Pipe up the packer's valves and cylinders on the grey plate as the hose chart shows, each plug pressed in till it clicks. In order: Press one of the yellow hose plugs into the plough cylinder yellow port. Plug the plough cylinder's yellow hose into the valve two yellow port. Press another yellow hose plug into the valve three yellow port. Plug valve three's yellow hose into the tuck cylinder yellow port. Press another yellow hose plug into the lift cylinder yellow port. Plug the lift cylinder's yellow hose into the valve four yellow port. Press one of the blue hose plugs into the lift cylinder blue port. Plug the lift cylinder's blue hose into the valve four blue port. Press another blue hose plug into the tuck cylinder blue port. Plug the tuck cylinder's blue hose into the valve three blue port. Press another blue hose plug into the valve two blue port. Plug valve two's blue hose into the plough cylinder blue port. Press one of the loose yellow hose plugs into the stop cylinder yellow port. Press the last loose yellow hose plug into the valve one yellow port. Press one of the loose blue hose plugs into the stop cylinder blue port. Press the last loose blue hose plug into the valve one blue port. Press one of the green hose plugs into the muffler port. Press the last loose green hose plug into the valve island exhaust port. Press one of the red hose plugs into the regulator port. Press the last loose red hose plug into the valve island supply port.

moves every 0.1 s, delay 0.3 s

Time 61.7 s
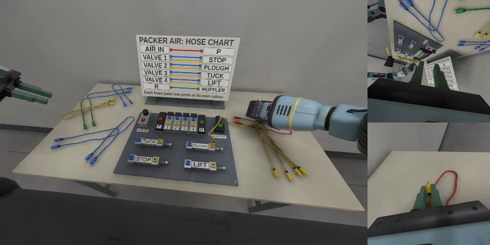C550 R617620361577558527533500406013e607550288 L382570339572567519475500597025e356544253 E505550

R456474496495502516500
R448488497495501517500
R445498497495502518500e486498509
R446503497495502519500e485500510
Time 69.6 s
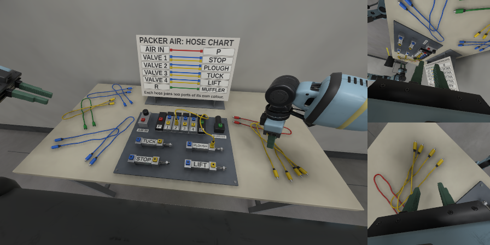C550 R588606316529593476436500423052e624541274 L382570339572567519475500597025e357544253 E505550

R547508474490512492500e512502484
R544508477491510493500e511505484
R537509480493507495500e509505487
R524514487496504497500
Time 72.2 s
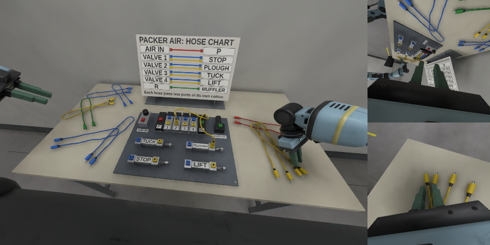C550 R617626304535575445416500446018e626549272 L382569338572567519475500597025e357543253 E505550

R500502500500500500537
hold
hold
hold
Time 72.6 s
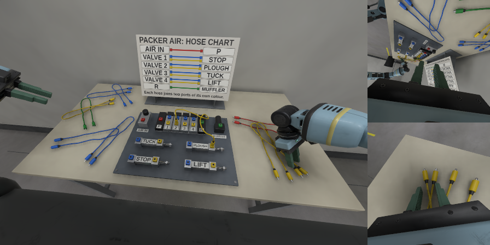C550 R617629305535575444416500446040e624551273 L382569338572567519475500597025e356544253 E505550

R500499500
R500494500
R501489498
R506483492e509488490
R511480486e513486484
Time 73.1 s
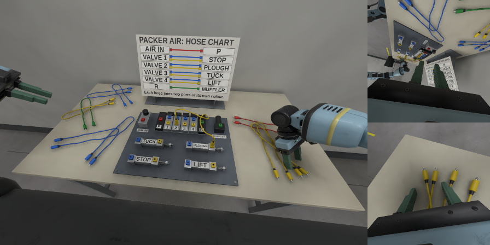C550 R617629305535575444416500446063e624551273 L382569338572567519475500597025e356544253 E505550

R511485485
R509493487
R507497491
R504498494
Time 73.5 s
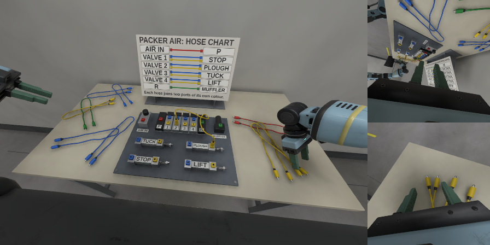C550 R619622302535575445416500446063e628547269 L382570339572567519475500597025e357544253 E505550

R502499497
hold
R500500500
hold
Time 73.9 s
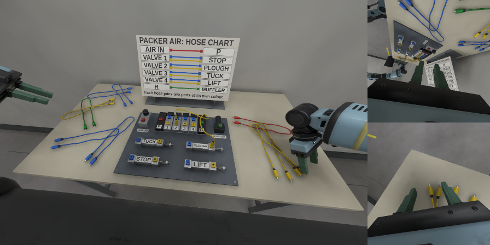C550 R622620297535575444416500446063e632546264 L382570339572567519475500597025e356544253 E505550

R500500500500500500460
R500500500500500500460
R500500500500500500460
R500500500500500500471
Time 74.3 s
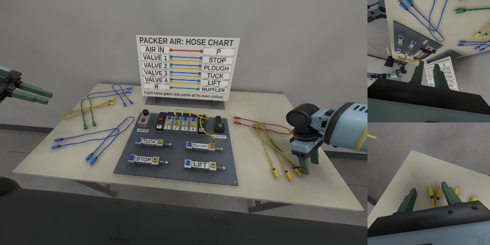C550 R623620297535575444416500446062e632546264 L382570339572567519475500597025e356544253 E505550

hold
hold
R499500501
R497502505
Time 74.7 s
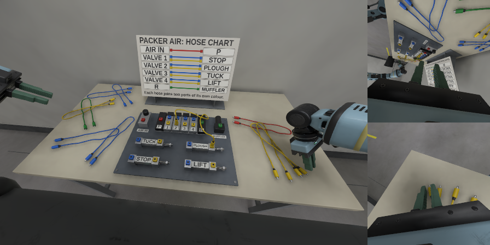C550 R623620297535575444416500446011e632546264 L382570339572567519475500597025e356544253 E505550

R493505510
R489511516
R487517519
R491517514
R497513506
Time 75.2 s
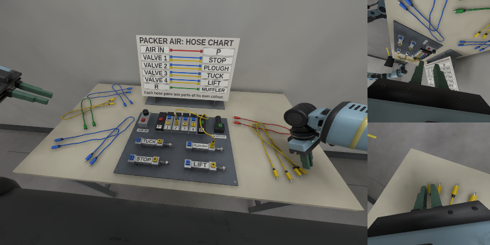C550 R621621299535575444416500446011e630547266 L382570339572567519475500597025e356544253 E505550

R500509501
R500506500501499500540
R500504500501499500540
R499504500500500500539
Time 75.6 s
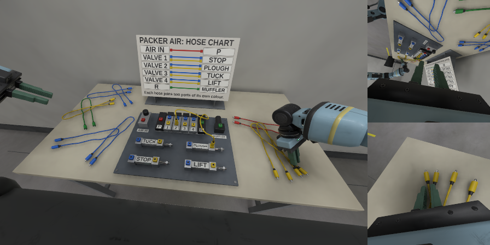C550 R617628305535575444416500447011e625551272 L382570339572567519475500597025e357544253 E505550

R499504499
hold
hold
R499503498
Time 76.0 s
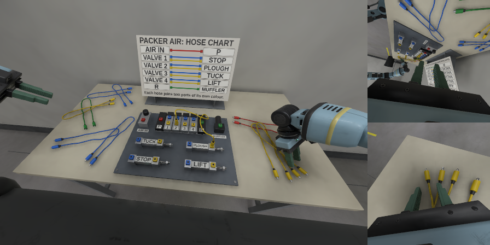C550 R618629306536575445416501446054e624551273 L382570339572567519475500597025e357544253 E505550

R500498498
R501492496
R505484491e510488490
R509480486
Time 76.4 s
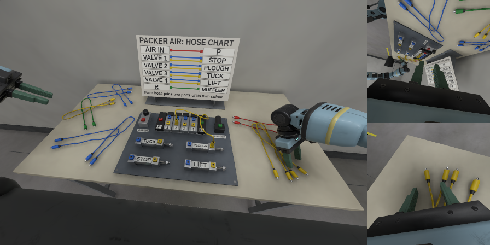C550 R617628306536575444416500446056e624551273 L382570339572567519475500597025e357544253 E505550

R510485485
R509492487
R506497491
R504498494
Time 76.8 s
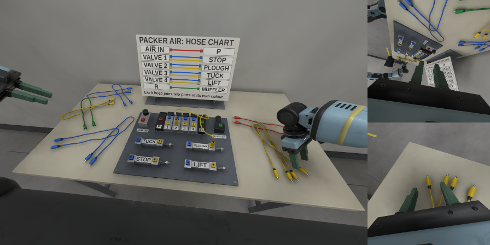C550 R619622302536575445416500446057e628547269 L382570339572567519475500597025e357544253 E505550

hold
hold
hold
R500500500500500500468
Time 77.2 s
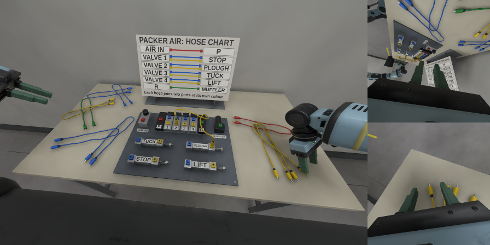C550 R622620297536575445416500446057e631546264 L382569339572567519475500597025e356544253 E505550

hold
hold
hold
hold
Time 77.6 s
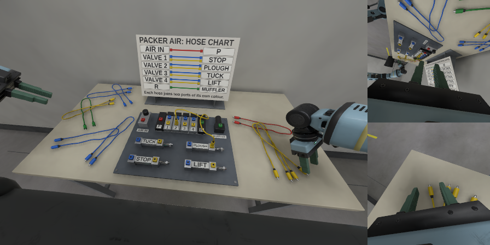C550 R622620297536575445416500446045e632546264 L382570339572567519475500597025e356544253 E505550

hold
R500505500
R500513500500499500500
R500517500500498500500
R501518500
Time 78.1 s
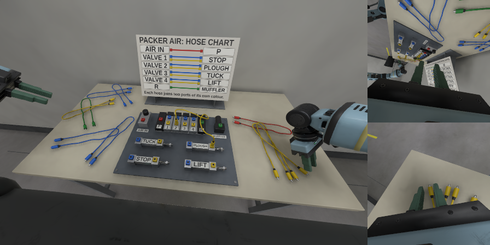C550 R622620297536575445416500446025e632546264 L382570339572567519475500597025e356544253 E505550

R501515500
R500511499
R499506500
hold
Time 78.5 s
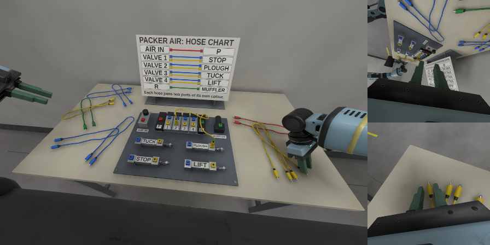C550 R623626297537575445417500445025e631549265 L382570339572567519475500597025e356544253 E505550

R500501500
R500501500500500501475
hold
R500501500500500500500
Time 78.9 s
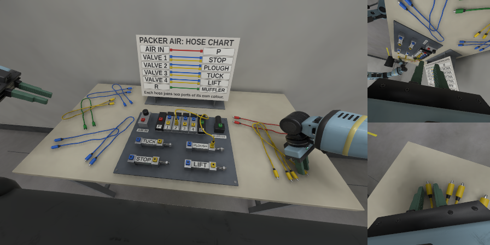C550 R623629297537575445417501445025e630550266 L382570339572567519475500597025e357544253 E505550

hold
hold
hold
R500492500
R499481501e503489497
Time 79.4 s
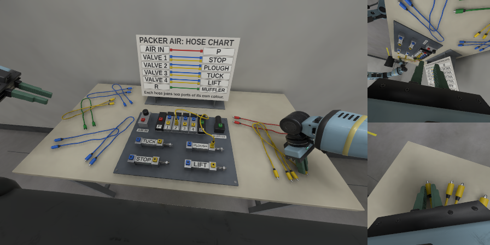C550 R622629297537575445417500445013e630550266 L382570339572567519475500597025e356544253 E505550

R496469504502500501500e504483495
R493462507504500503500e506482491
R491458510509500506500e509482486
R491460511513500509500e512484480
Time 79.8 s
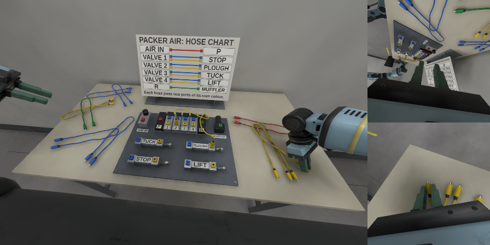C550 R622622298536576446417500444013e631546264 L382570339572567519475500597025e356544253 E505550

R490462513515500510500e512485477
R490465512515500510500e510488479
R490468512515500510500
R490470511515500511500
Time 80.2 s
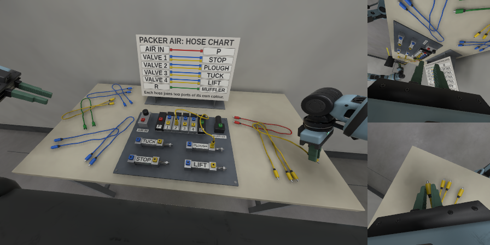C550 R618606302528587459417500444013e635540258 L382570338572567519475500597025e356543253 E505550

R491469511515500511500
R491470510515500510500
R491470510516500510500
R491469510516500511500
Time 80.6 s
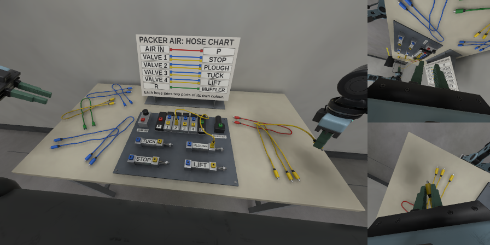C550 R614591307513597480417500444013e639536249 L382569338572567519475500597025e356543253 E505550

R491467510515500511500
R491466510515500510500
R491463511516500510500e502495484
R491460510516500510500
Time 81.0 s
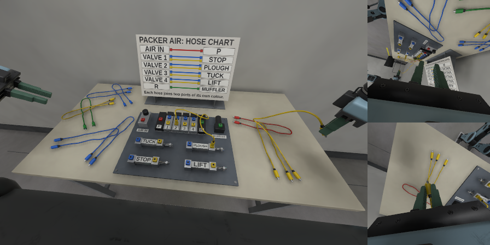C550 R610578311497600504417500444013e642535241 L382569338572567519475500597025e356543253 E505550

R491454510514500510500
R492451509512500509500
R494453508507500505500
R495459506
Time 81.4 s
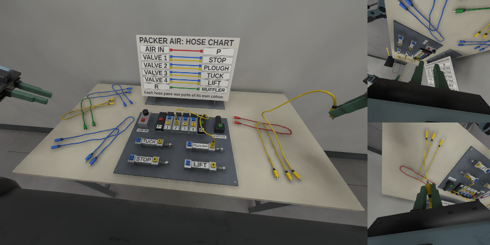C550 R606561316483595527417501444013e643534234 L382570339572567519475500597025e356544253 E505550

R496466504
R497472503500500500500
R497477503e495487508
R498482502
